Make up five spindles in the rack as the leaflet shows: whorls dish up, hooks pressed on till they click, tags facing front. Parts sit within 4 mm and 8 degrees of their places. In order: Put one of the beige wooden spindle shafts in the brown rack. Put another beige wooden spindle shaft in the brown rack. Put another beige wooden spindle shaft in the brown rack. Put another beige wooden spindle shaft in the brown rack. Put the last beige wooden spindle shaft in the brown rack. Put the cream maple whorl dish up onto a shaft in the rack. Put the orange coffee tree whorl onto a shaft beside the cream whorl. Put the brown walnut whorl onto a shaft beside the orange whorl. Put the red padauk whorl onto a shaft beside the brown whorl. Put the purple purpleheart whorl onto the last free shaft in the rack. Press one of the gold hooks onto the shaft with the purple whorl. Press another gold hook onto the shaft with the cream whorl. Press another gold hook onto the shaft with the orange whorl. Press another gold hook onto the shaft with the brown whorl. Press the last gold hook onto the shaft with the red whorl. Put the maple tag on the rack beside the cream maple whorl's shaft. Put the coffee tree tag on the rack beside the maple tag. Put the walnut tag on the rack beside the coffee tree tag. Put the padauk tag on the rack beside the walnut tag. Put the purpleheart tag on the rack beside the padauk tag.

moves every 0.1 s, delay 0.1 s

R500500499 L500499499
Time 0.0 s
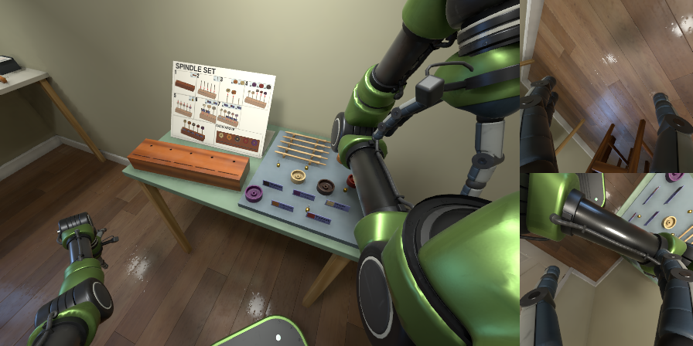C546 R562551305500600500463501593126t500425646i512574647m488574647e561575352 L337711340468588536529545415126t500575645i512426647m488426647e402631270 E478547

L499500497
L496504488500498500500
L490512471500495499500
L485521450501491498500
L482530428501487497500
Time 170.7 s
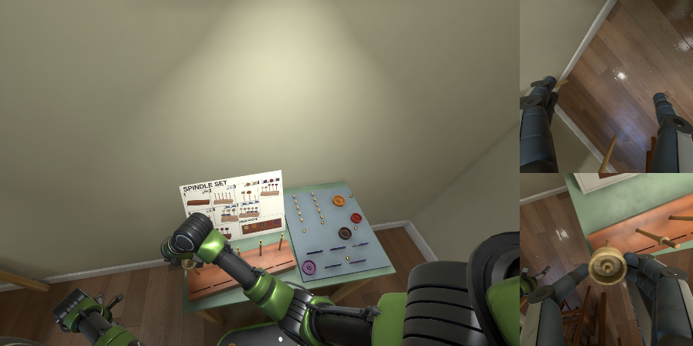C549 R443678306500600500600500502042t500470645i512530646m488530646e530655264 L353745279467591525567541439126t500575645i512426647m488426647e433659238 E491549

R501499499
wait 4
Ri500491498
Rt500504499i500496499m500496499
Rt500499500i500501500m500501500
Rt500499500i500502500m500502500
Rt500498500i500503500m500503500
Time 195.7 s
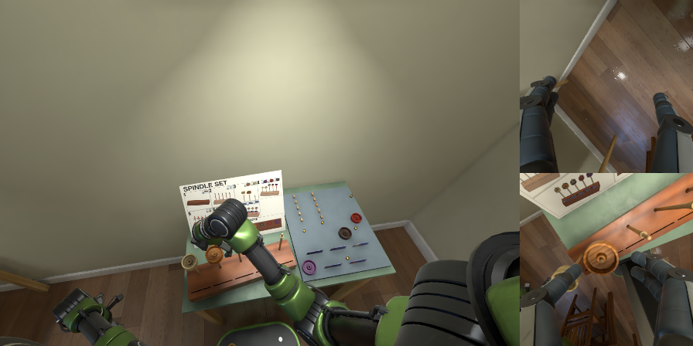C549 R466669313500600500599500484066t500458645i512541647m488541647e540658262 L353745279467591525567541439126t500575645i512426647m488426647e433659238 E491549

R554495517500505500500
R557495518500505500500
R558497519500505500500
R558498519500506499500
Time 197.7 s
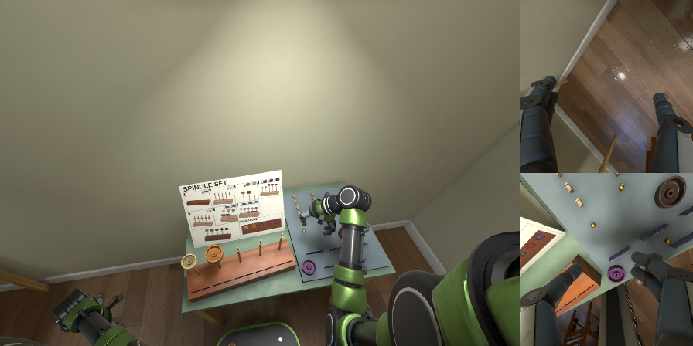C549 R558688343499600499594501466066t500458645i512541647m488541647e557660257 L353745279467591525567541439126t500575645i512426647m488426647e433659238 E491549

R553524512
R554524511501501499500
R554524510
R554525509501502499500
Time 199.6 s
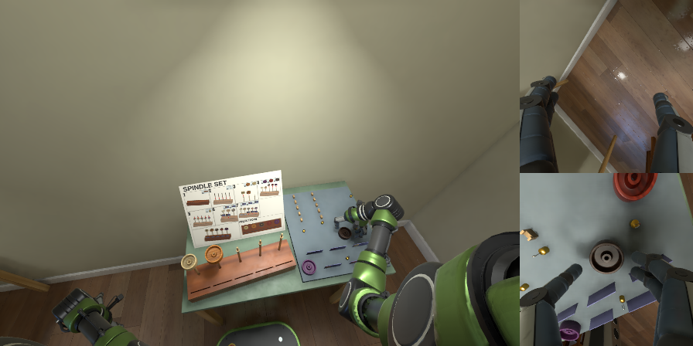C549 R598713351500600500593500463066t500458645i512541647m488541647e569656271 L353745279467591525567541439126t500575645i512426647m488426647e433659238 E491549

hold
R500501500
R500503501
R500507501
R500510500
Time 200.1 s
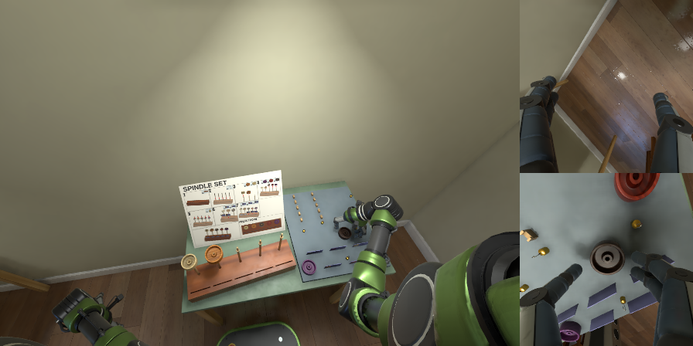C549 R598714351500600500593500463066t500458645i512541647m488541647e569656271 L353745279467591525567542439126t500575645i512426647m488426647e433659238 E491549

R500513500
R500514500
R500512500
R500508499
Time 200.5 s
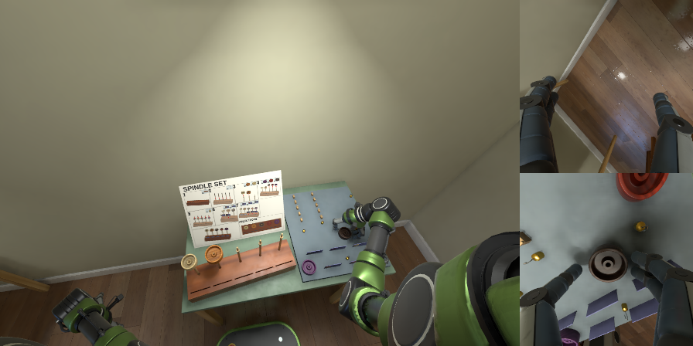C549 R598718352500600500593500463066t500458645i512541647m488541647e569656271 L353745279467591525567542439126t500575645i512426647m488426647e433659238 E491549

hold
R501501499
hold
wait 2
Rt500504500i500496500m500496500
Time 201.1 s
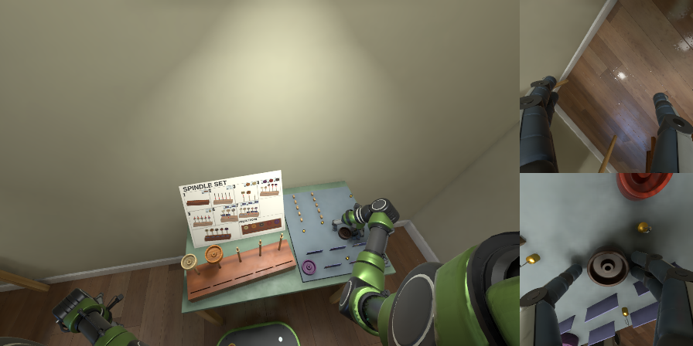C549 R598720352500600500593500463066t500458645i512541647m488541647e569656272 L353745279467591525567542439126t500575645i512426647m488426647e433659238 E491549

Rt500505500i500495500m500495500
Rt500505500i500495500m500495500
Rt500505500i500495500m500495500
Rt500505500i500495500m500495500
Rt500505500i500495500m500495500
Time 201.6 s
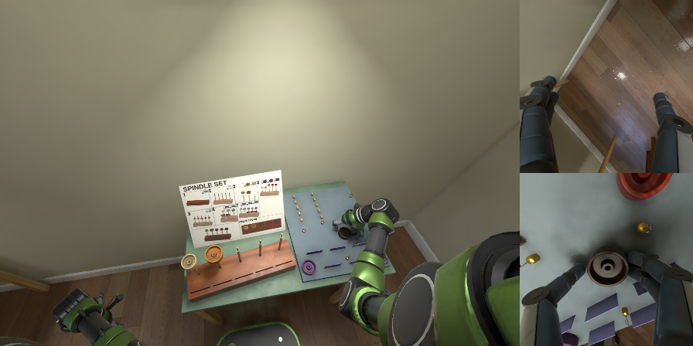C549 R598720352500600500593500463056t500463645i512536647m488536647e569656272 L353745279467591525567541439126t500575645i512426647m488426647e433659238 E491549

Rt500505500i500495500m500495500
Rt500501500i500499500m500499500
Rt500504499i500497499m500497499
Rt500509498i500494499m500494499
Rt500512497i500491498m500491498
hold
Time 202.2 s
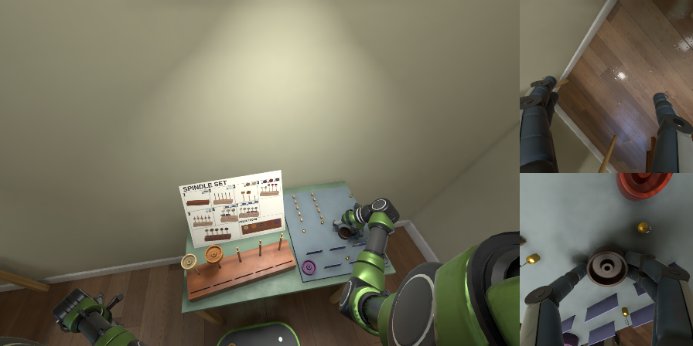C549 R598720352500600500593500463049t500467645i512533646m488533646e569656272 L353745279467591525567541439126t500575645i512426647m488426647e433659238 E491549

Rm500490499
Ri500491498
hold
hold
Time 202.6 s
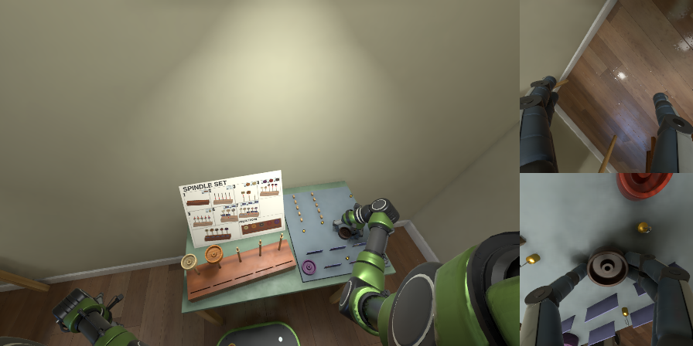C549 R598720352500600500593500463048t500468645i512532646m488533647e569656272 L353745279467591525567542439126t500575645i512426647m488426647e433659238 E491549

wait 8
R500494500
R500488500
R498476499
R494468497
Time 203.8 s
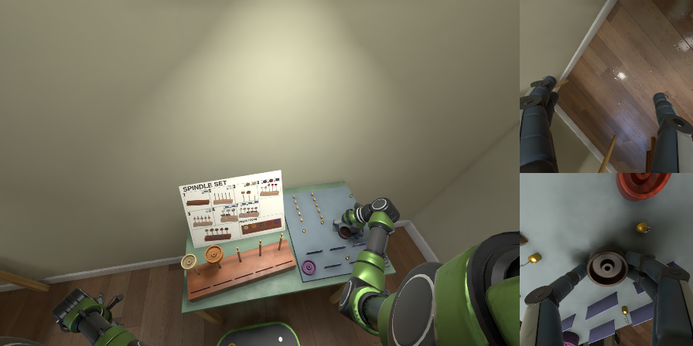C549 R598718352500600500593500463048t500468645i512532646m488533647e569656272 L353745279467591525567542439126t500575645i512426647m488426647e433659238 E491549

R483464493
R471465489
R461467485
R456469482
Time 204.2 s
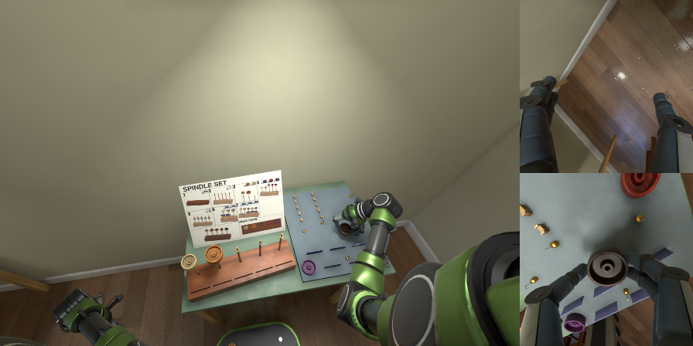C549 R593707350500600501593500463048t500468645i512532646m488533647e566657269 L353745279467591525567542439126t500575645i512426647m488426647e433659238 E491549

R454469481499499501500
R454469482
R454469483
R455469483
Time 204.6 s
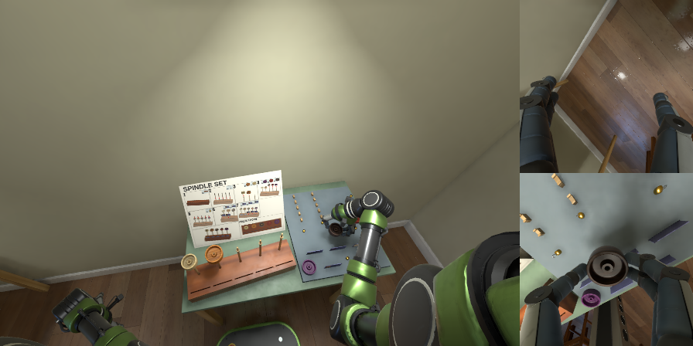C549 R578696344500600500593500464048t500468645i512532646m488533647e560659261 L353745279467591525567541439126t500575645i512426647m488426647e433659238 E491549

R455469482
R455468481
R455468482
R456468482500499501500
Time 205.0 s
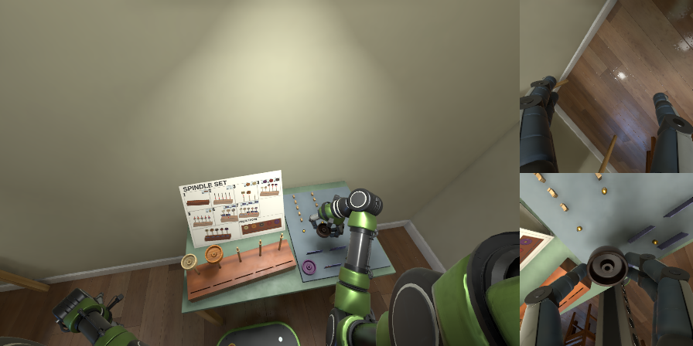C549 R562686339500600500593500464048t500468645i512532646m488533647e557660254 L353745279467591525567541439126t500575645i512426647m488426647e433659238 E491549

R456468483
R456469482
R454471482500499501500
R453474481500498501500
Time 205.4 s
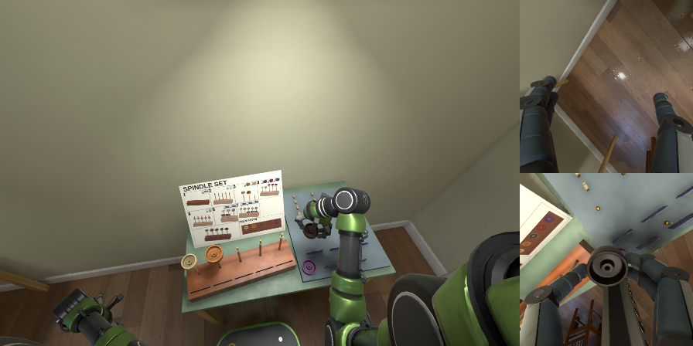C549 R547675333500600500594500465048t500468645i512532646m488533647e555660251 L353745279467591525567541439126t500575645i512426647m488426647e433659238 E491549

R451478481500497501500
R450481481500496500500
R449486481
R448490481500497501500
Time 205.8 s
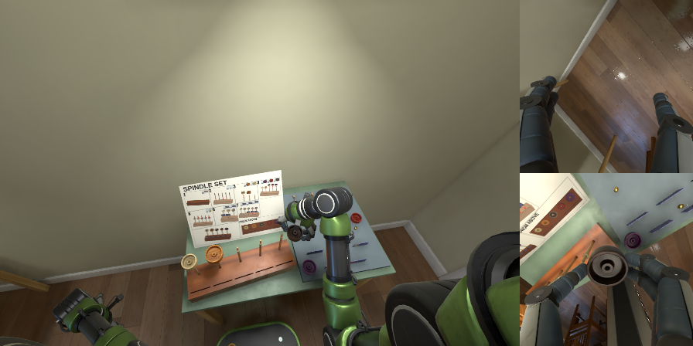C549 R530667327500600500595500467048t500468645i512532646m488533647e555660250 L353745279467591525567541439126t500575645i512426647m488426647e433659238 E491549

R447495481
R446499481500498501500
R446503481
R446505481
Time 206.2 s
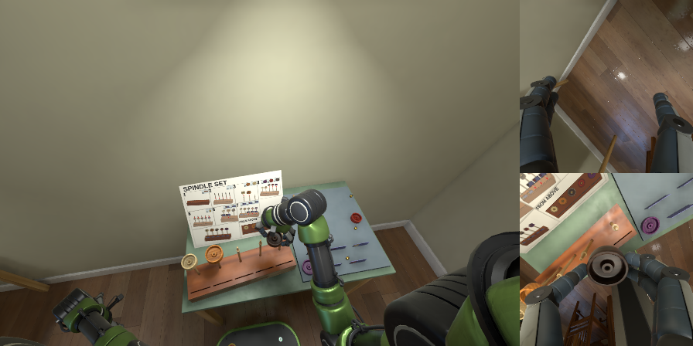C549 R512665321500600500595500470048t500468645i512532646m488533647e554660251 L353745279467591525567541439126t500575645i512426647m488426647e433659238 E491549

R446507482
R447508482
R452508484
R458506486500499501500
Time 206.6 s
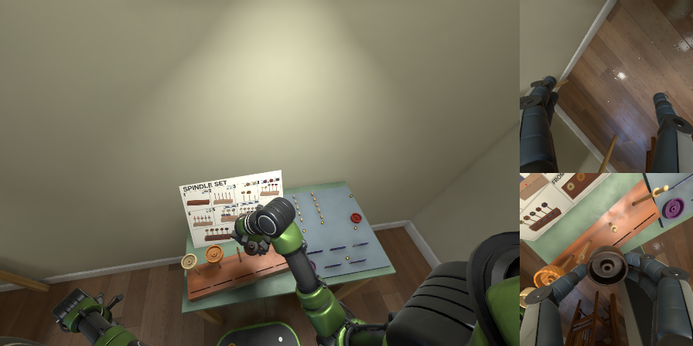C549 R493667314501600500596499471048t500468645i512532646m488533647e552660252 L353745279467591525567541439126t500575645i512426647m488426647e433659239 E491549

R469504489
R480503492
R490501495
R497500498
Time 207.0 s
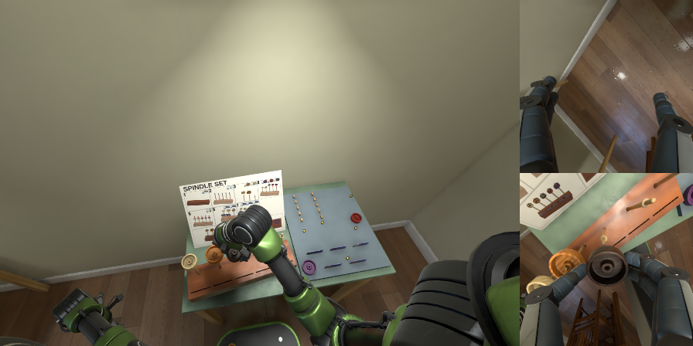C549 R480669310501600500596499471048t500468645i512532646m488533647e549660255 L353745279467591525567541439126t500575645i512426647m488426647e433659238 E491549

R500499499500500501500
hold
hold
Rt500510499i500491499m500490498
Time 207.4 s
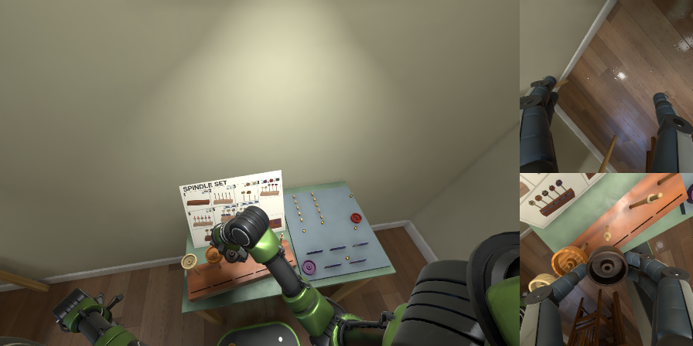C549 R479669310500600500596500471048t500468645i512532646m488533647e549660255 L353745279467591525567541439126t500575645i512426647m488426647e433659238 E491549

hold
R502500499
hold
hold
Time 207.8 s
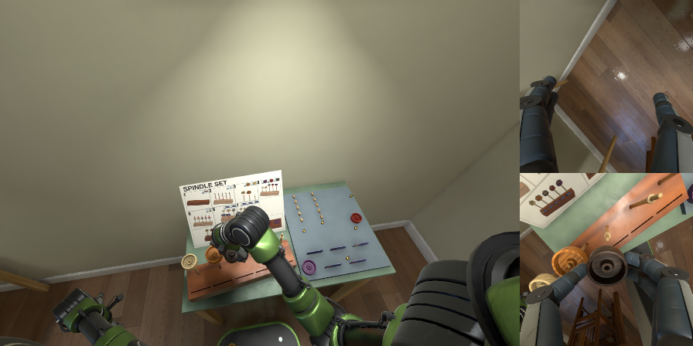C549 R479669310500600500596500471048t500467646i512532647m488532647e549660255 L353745279467591525567541439126t500575645i512426647m488426647e433659238 E491549

hold
R503500501
R504500504
R506501509
R507502513
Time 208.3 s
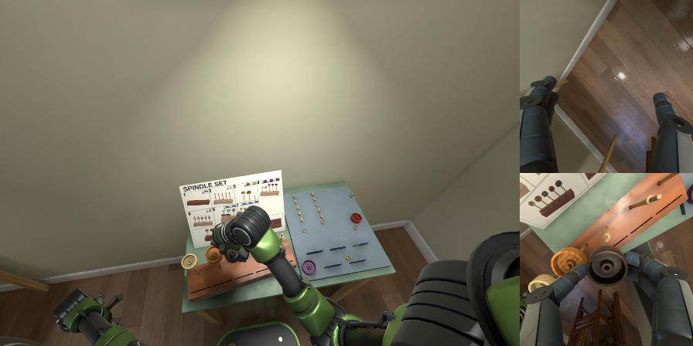C549 R480669311500600500596500471048t500467646i512532647m488532647e549660255 L353745279467591525567541439126t500575645i512426647m488426647e433659239 E491549

R508503516
R508504516
R507504512
R505504507
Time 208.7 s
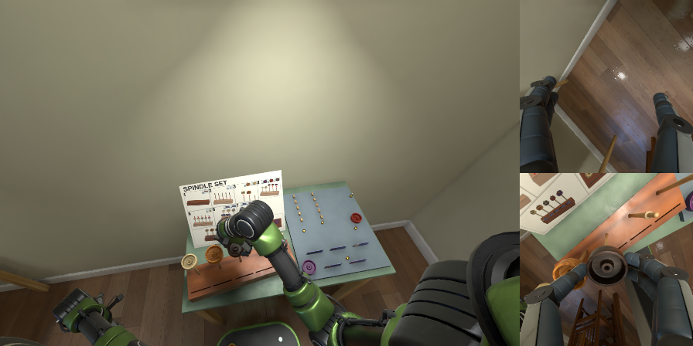C549 R482670316500600500596500471048t500467646i512532647m488532647e549660256 L353745279467591525567541439126t500575645i512426647m488426647e433659238 E491549

hold
hold
hold
hold
R501500499
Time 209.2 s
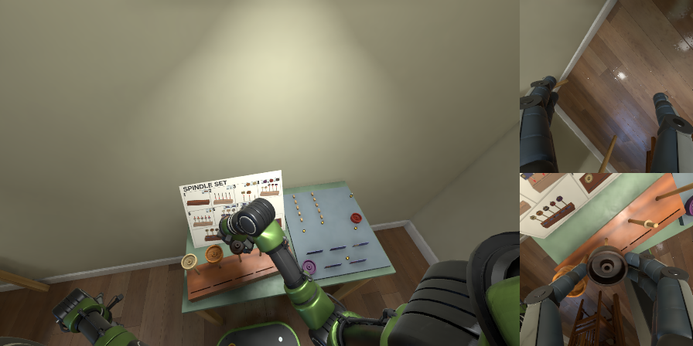C549 R483671318500600500596500471048t500467646i512532647m488532647e549660256 L353745279467591525567541439126t500575645i512426647m488426647e433659238 E491549

R501501499
hold
R502501498
R502501498
hold
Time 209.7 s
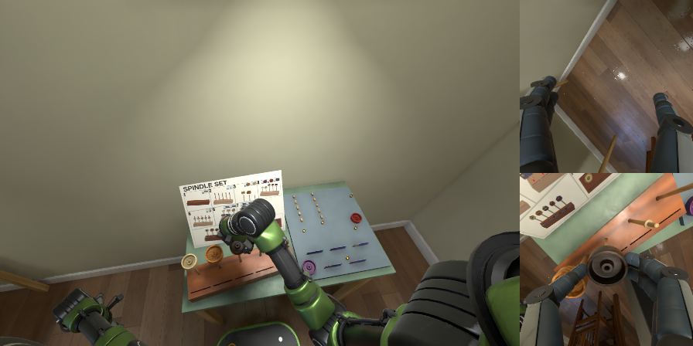C549 R483672318500600500596500471048t500467646i512532647m488532647e549660256 L353745279467591525567541439126t500575645i512426647m488426647e433659238 E491549

R501502499
hold
R501502500
R501502500
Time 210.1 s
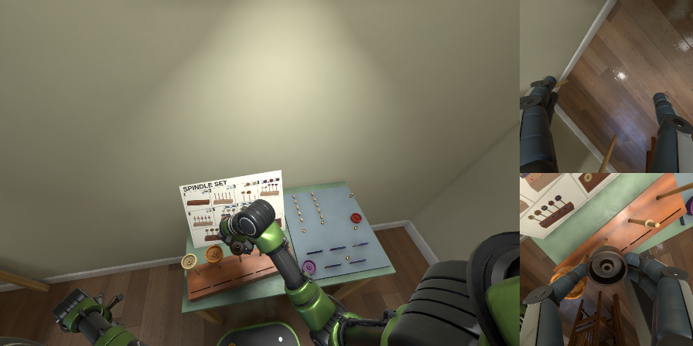C549 R483673318500600500596500471048t500467646i512532647m488532647e549660256 L353745279467591525567541439126t500575645i512426647m488426647e433659238 E491549

R501503500
R501504499
R501505499
R501505499
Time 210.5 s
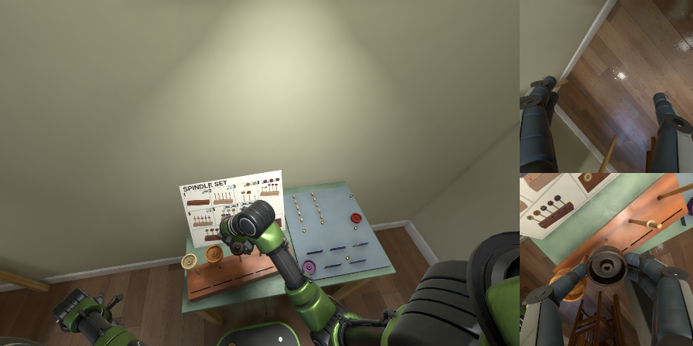C549 R483674318500600500596500471048t500467646i512532647m488532647e549660255 L353745279467591525567541439126t500575645i512426647m488426647e433659238 E491549

R501505499
R501505499
R501506499
R501505499
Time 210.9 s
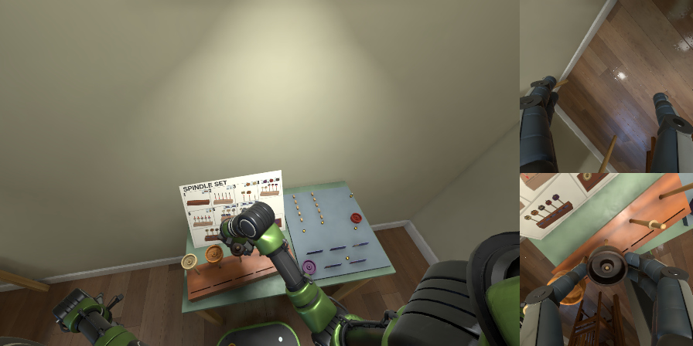C549 R483676318500600500596500471048t500467646i512532647m488532647e550660255 L353745279467591525567541439126t500575645i512426647m488426647e433659238 E491549

R501504500
R501503500
R501503499
R501503499
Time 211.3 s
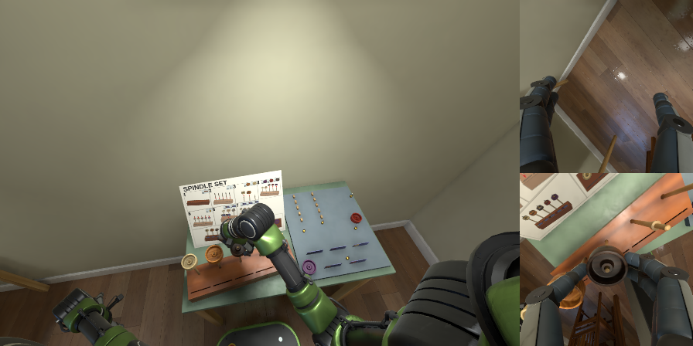C549 R483677318500600500596500471048t500467646i512532647m488532647e551660254 L353745279467591525567541439126t500575645i512426647m488426647e433659238 E491549

R502503499
R502502499
R501499499
R501499499
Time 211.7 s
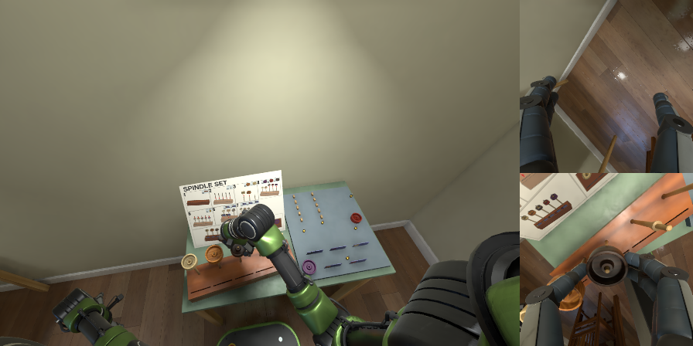C549 R483678318500600500596500471048t500467646i512532647m488532647e551660254 L353745279467591525567541439126t500575645i512426647m488426647e433659239 E491549

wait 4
Rt500510498i500493499m500492498
Rt500504499i500497499m500496499
Rt500499500i500501500m500501500
Rt500498500i500502500m500502500
Rt500497500i500503500m500503500
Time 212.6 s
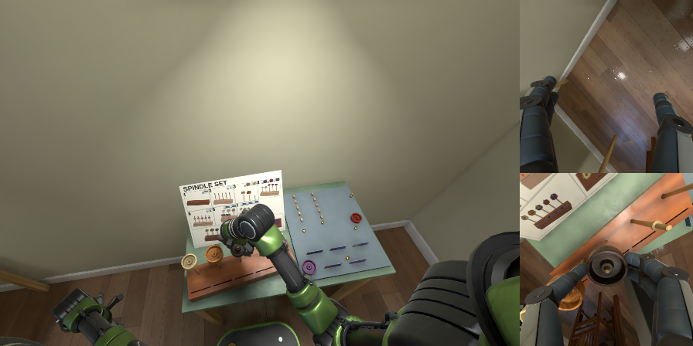C549 R483678318500600500596500471050t500466646i512533646m488533647e551660254 L353745279467591525567541439126t500575645i512426647m488426647e433659239 E491549

Rt500496500i500504500m500504500
Rt500496500i500504500m500504500
hold
hold
hold
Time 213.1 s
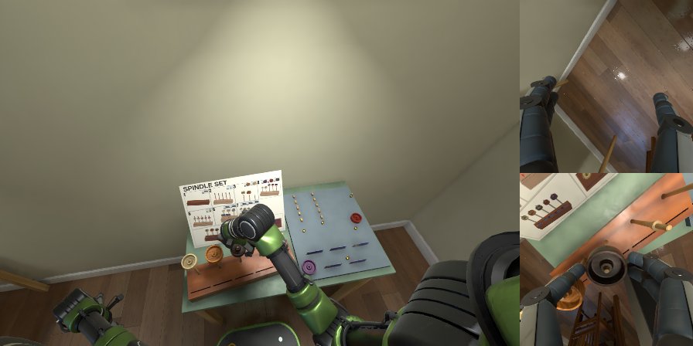C549 R483678318500600500596500471059t500461646i512537646m488537647e551660254 L353745279467591525567541439126t500575645i512426647m488426647e433659238 E491549

hold
R501498499
R501496499
R501491499
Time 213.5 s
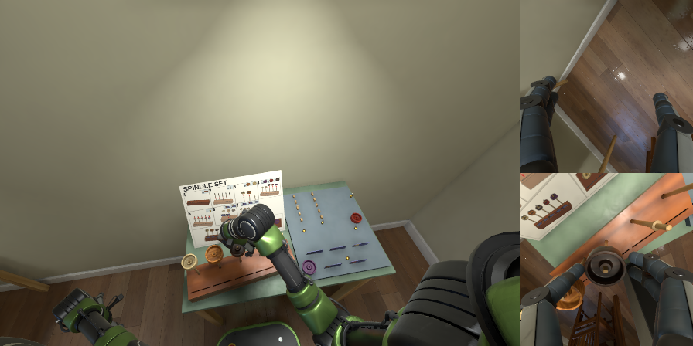C549 R483678318500600500596500471060t500461646i512538646m488538647e551660254 L353745279467591525567541439126t500575645i512426647m488426647e433659238 E491549

R501486499
R501482499
R501480499
R501483499
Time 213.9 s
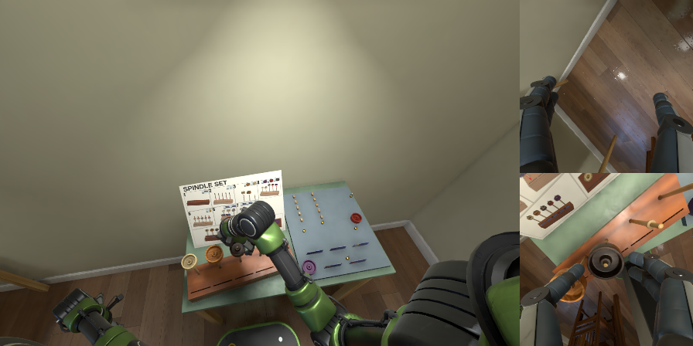C549 R483673318500600500596500471060t500461646i512538646m488538647e550660255 L353745279467591525567541439126t500575645i512426647m488426647e433659238 E491549

R501487499
R501493499
hold
hold
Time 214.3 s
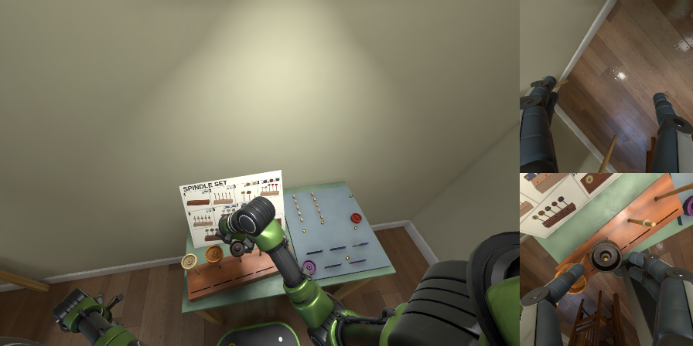C549 R483669318500600500596500471060t500461646i512538646m488538647e548659257 L353745279467591525567541439126t500575645i512426647m488426647e433659238 E491549

hold
R506499501
R513499504
R525498509
R536498513
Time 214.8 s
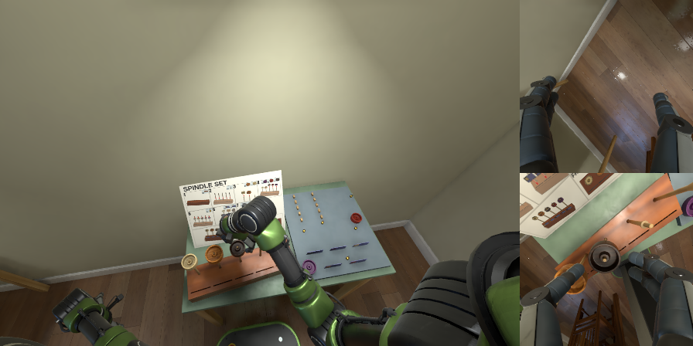C549 R484669318500600500596500472060t500461646i512538646m488538647e548659257 L353745279467591525567541439126t500575645i512426647m488426647e433659238 E491549

R546499517500501500500
R553500519
R557499521
R558499520
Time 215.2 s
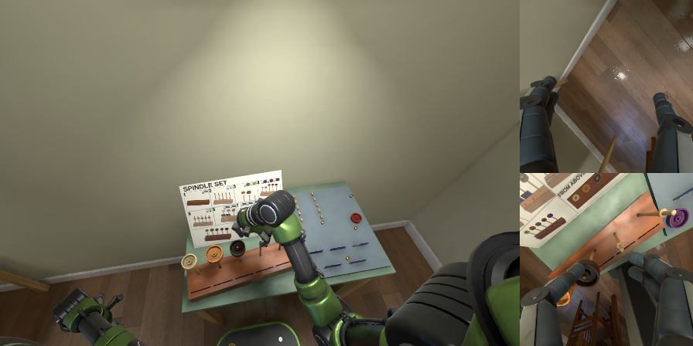C549 R498669324499600500596501471060t500461646i512538646m488538647e551660255 L353745279467591525567541439126t500575645i512426647m488426647e433659238 E491549

R558502520500501499500
R557505520
R556509521500501499500
R556513521500502499500
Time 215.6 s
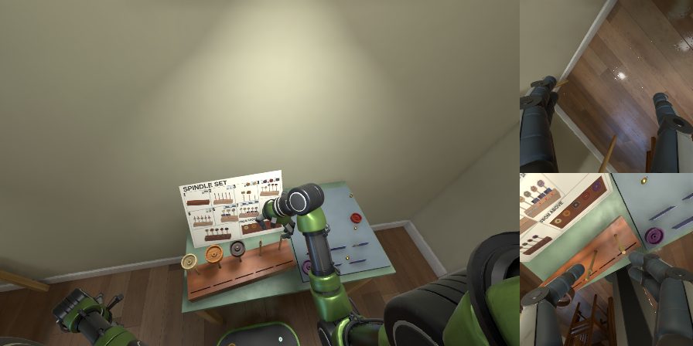C549 R517669331499600500595501470060t500461646i512538646m488538647e553660255 L353745279467591525567541439126t500575645i512426647m488426647e433659238 E491549

R555516521
R555519520500502499500
R554519521500502500500
R554519521500503499500
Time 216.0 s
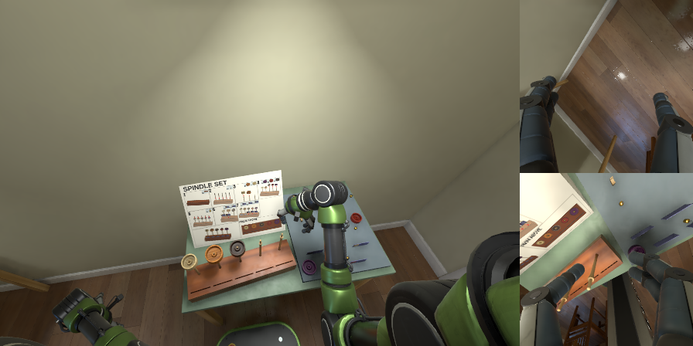C549 R536675338499600500595500468060t500461646i512538646m488538647e555660257 L353745279467591525567541439126t500575645i512426647m488426647e433659238 E491549

R554520521500503499500
R554521521500503499500
R554521522
R554520522501502500500
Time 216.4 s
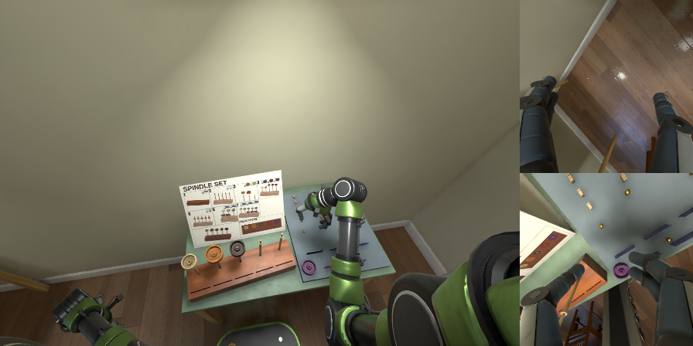C549 R554682346500600499594500465060t500461646i512538646m488538647e557659262 L353745279467591525567541439126t500575645i512426647m488426647e433659238 E491549

R555520522501502499500
R555519521501503499500
R554520521500503499500
R554520520500503499500
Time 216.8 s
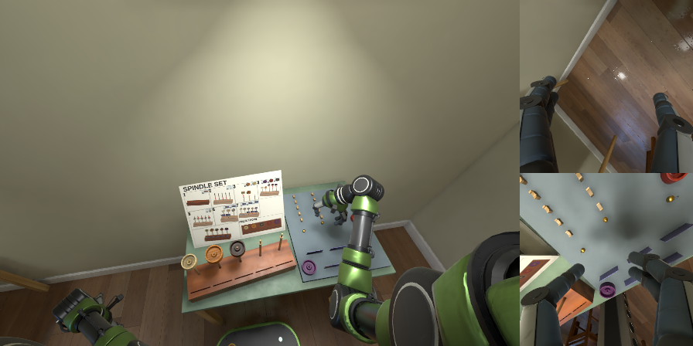C549 R573689354499600499593500463060t500461646i512538646m488538647e562658269 L353745279467591525567541439126t500575645i512426647m488426647e433659238 E491549

R554520520500503499500
R554520519
R553520519501503500500
R553520519501503500500
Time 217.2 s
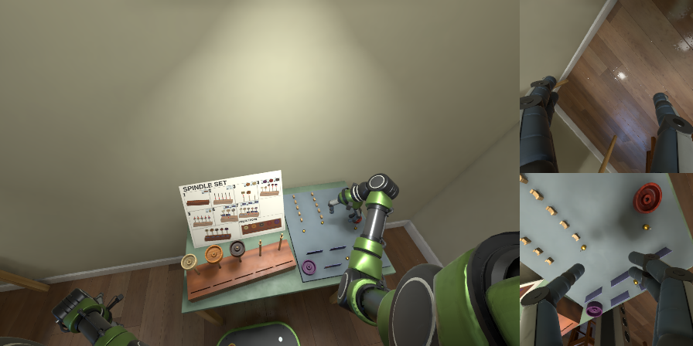C549 R591696361500600499591500460060t500461646i512538646m488538647e570654278 L353745279467591525567541439126t500575645i512426647m488426647e433659238 E491549

R553520519501503500500
R552522518501503499500
R542525513
R529527508501502499500
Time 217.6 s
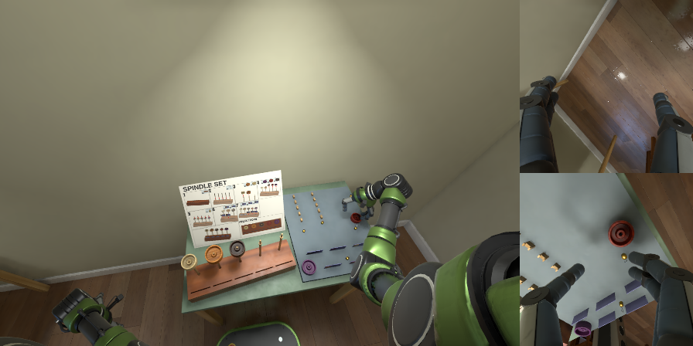C549 R609703368499600499590501457060t500461646i512538646m488538647e580648287 L353745279467591525567542439126t500575645i512426647m488426647e433659238 E491549

R514524503
R505517501
R500509500
hold
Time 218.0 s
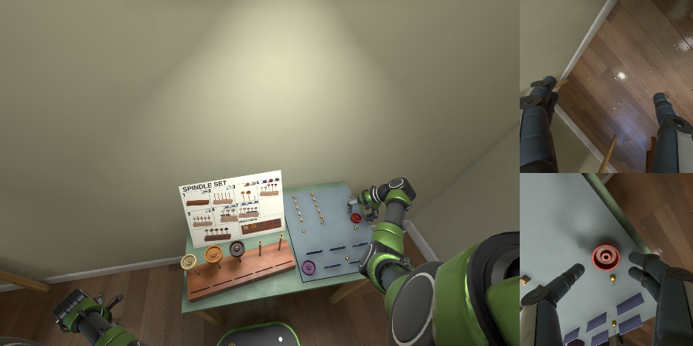C549 R617712370499600500589501455060t500461646i512538646m488538647e584644291 L353744278467591525567542439126t500575645i512426647m488426647e433659238 E491549

hold
hold
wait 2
R499499499
R498499499
